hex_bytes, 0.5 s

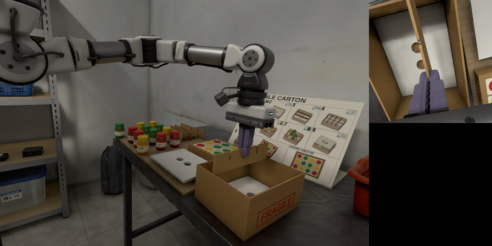R 164 167 454, 0 100 0, -55 0 83, 2. Base. Camera 302, 1 22 98, 100 -6 0

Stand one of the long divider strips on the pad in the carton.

7FF80295E800800800FFF800800800
